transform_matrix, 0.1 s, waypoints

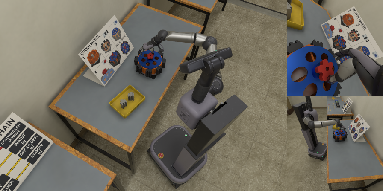R 571 -79 938, 0 0 -100, 67 74 0, 61, tips 6 3 104, 20 77 106, 5 77 105, -8 34 55. Base. Camera -202 561 2104, 39 -31 -87, -61 -79 1
matrix: -0.743 0.669 -0.002 0.571 0.669 0.743 0.003 -0.079 0.003 0.001 -1.000 0.938; gripper: 0.061; thumb: 0.006 0.003 0.104; index: 0.020 0.077 0.106; middle: 0.005 0.077 0.105; ring: -0.008 0.034 0.055
base: 0.000 0.000 0.000

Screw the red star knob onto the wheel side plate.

matrix: -0.822 0.569 -0.003 0.552 0.569 0.822 0.004 -0.082 0.005 0.001 -1.000 0.940; gripper: 0.066; thumb: 0.013 -0.003 0.103; index: 0.021 0.077 0.105; ring: -0.009 0.034 0.055
